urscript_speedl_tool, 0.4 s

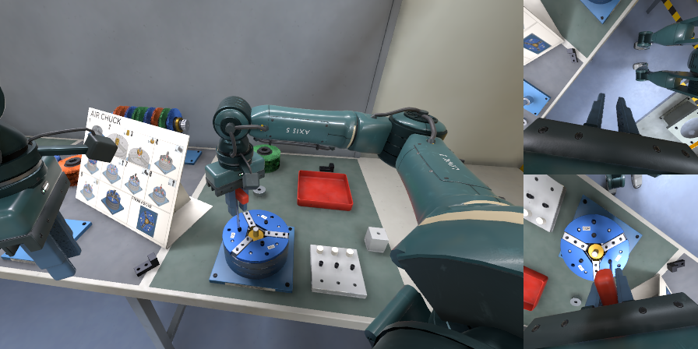R -54 361 397, -2 100 3, -80 0 -59, 17. L -248 258 188, 0 100 0, 37 0 -93, 22. Base. Head -37 34. Camera 517, 0 57 82, 100 0 0

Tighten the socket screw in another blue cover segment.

speedl(in_tool([0.002, -0.003, 0.011, -0.03, 0.00, -0.85]), a=5) # right
rq_move(254) # right
speedl(in_tool([0.000, 0.000, 0.000, 0.00, 0.00, 0.00]), a=5) # left
rq_move(204) # left
set_base([0.000, 0.000, 0.000])
set_head([0.00, 0.00])
